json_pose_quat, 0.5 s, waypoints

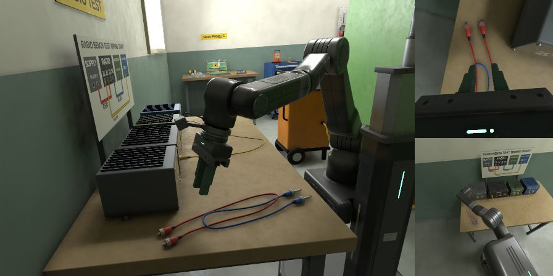R -312 619 101, -11 32 -94, 94 34 0, 28. Base. Camera -857 632 414, 94 -6 -33, -9 -99 -6
{"arm": {"position": [-0.312, 0.619, 0.101], "rotation": [0.139, -0.566, -0.807, -0.100], "gripper": 0.028}, "base": [0.000, 0.000, 0.000]}

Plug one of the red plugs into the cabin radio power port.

{"arm": {"position": [-0.338, 0.701, 0.048], "rotation": [0.146, -0.544, -0.820, -0.097]}}
